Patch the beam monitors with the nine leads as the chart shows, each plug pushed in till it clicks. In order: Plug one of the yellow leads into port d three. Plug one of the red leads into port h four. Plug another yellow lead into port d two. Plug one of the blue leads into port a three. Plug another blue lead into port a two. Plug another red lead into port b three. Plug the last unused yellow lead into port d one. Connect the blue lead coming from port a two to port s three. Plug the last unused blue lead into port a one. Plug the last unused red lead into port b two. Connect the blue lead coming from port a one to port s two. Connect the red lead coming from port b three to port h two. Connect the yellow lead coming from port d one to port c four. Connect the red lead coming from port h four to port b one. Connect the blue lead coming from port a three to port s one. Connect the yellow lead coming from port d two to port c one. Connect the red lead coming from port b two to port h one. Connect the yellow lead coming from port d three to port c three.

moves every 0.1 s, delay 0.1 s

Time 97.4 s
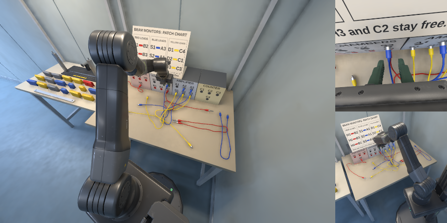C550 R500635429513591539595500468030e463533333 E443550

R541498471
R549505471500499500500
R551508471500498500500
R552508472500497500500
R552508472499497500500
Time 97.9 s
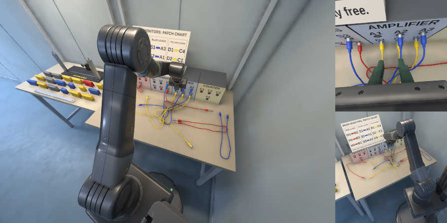C550 R526638414511591540596500471030e477531327 E443550

R552508472499497500500
R551509471500497500500
R551509471500497500500
R551508472500497499500
R551509472499497499500
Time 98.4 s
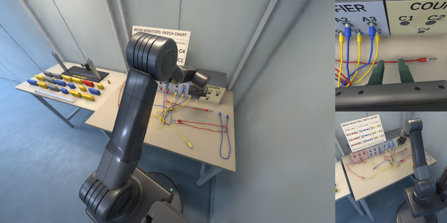C550 R554643398509591540597500477030e493535323 E443550

R551508472500498500500
R551509472500498500500
R551509472500497500500
R549510474500497500500
R545511477500498499500
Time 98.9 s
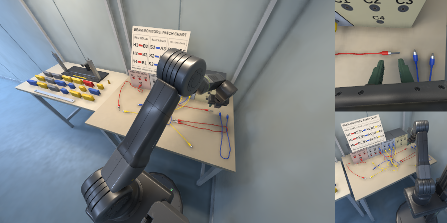C550 R583648384506591540598501482030e512544318 E443550

R535515484499498499500
R525517492
R514516499
R505512502
R500506502
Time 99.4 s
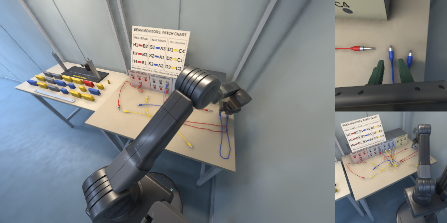C550 R595657380506592539599500484030e521554319 E443550

hold
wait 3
R498499500
R497499501
hold
hold
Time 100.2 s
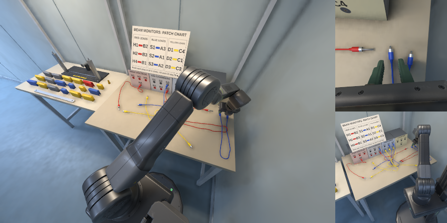C550 R595657380506592539599500484030e521554319 E443550

hold
R500504502500500500496
R500509504
R500514506499500500500
R501515507
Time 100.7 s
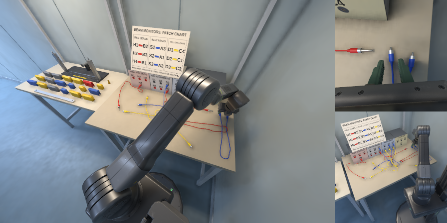C550 R595661382506592539599500484030e522558321 E443550

R500515506
R500511504
R499507503
R499505502500501500474
hold
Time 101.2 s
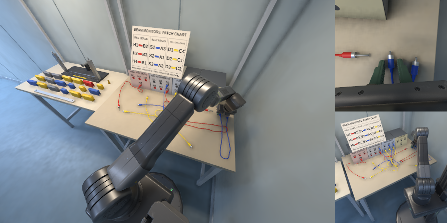C550 R596667385506592539599500484013e523562323 E443550

hold
hold
R499500500
R498493498
R495484495
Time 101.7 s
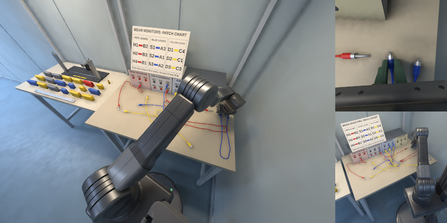C550 R596666384506592538599500483012e523562323 E443550

R486471496
R476463500
R465462508500502500500
R458467516500503500500
R454473521500503500500
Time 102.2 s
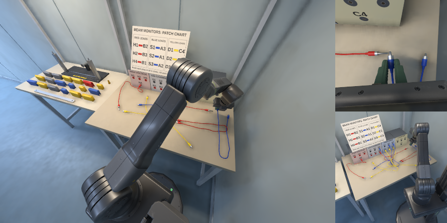C550 R582649387508592539598500481012e511545321 E443550

R452478523500503500500
R451480525501503500500
R450482525501503500500
R450484525500503500500
R450485525501503500500
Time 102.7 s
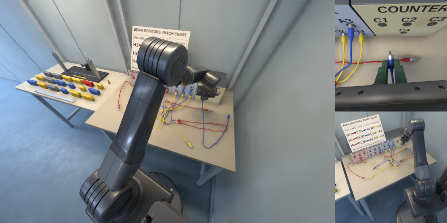C550 R556639400510592539597500475012e493535323 E443550

R450486525501503500500
R450486525501503500500
R450485525500503500500
R451485525500503500500
R454489525
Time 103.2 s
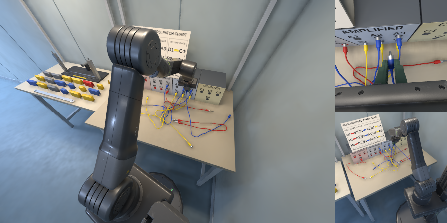C550 R529631414513591539595500469012e477530325 E443550

R458495524
R470508523501500500500
R482520521
R492527515
R498527508
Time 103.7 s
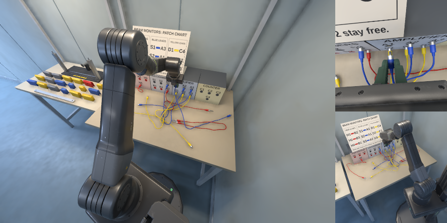C550 R515638426513591539595500468012e471535333 E443550

R500521503
R500514501
hold
R500501499
hold
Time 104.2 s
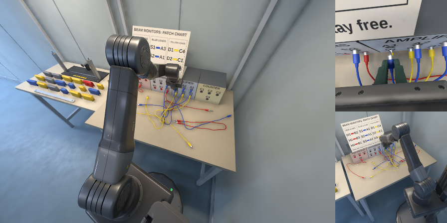C550 R515644427513591539595500468012e472538336 E443550

hold
hold
hold
R500499498
hold
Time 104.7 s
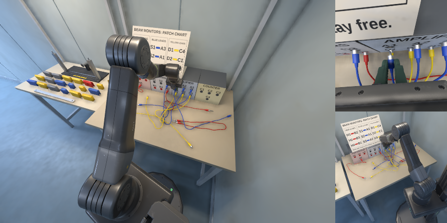C550 R515644427513591539595500468012e472538336 E443550

hold
hold
hold
hold
hold
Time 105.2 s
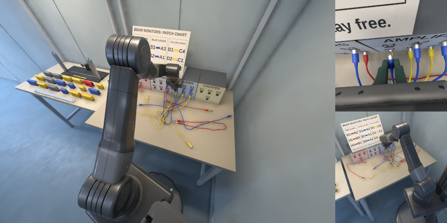C550 R515644427513591539595500468012e472538336 E443550

hold
R500499500
R500499502499501500500
R501499503
R501498504
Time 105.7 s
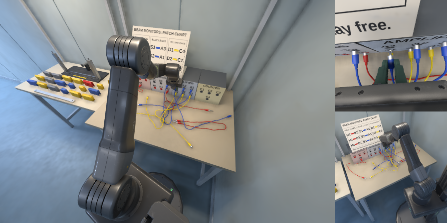C550 R515644428513591538595500467012e472539337 E443550

R501498504
R501499505
R501499505
R502499505
R502499507
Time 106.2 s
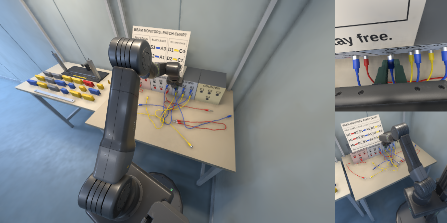C550 R516644431513592538595500468012e472541339 E443550

R503500508
R503500509
R503500509
hold
hold
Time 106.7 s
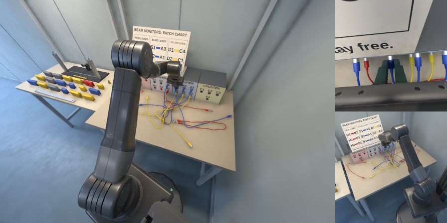C550 R517644433512592536595500468013e473543341 E443550

hold
R501499503502500499500
R500499500501500500517
hold
hold
hold
